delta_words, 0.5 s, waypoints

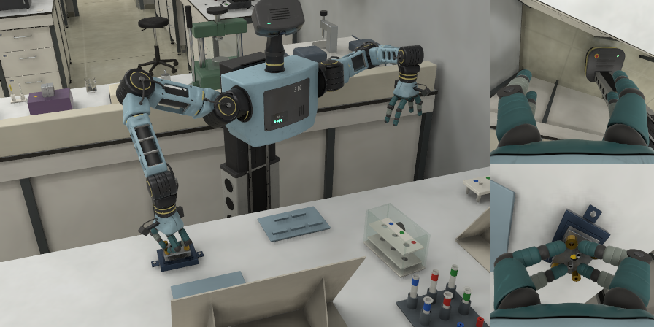R -247 941 1218, 3 100 3, -70 0 71, 14, tips 19 -15 109, 19 15 109, -19 14 109, -19 -14 109. L 535 777 1733, 0 100 0, -81 0 -59, 112, tips 19 66 131, 19 -66 131, -19 -66 131, -19 66 131. Base. Camera 988, -2 48 88, 100 4 0

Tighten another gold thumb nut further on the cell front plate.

R near 1 cw 1 close 5t500502500i500498500m500490500r500508501 L right 0 B500500500
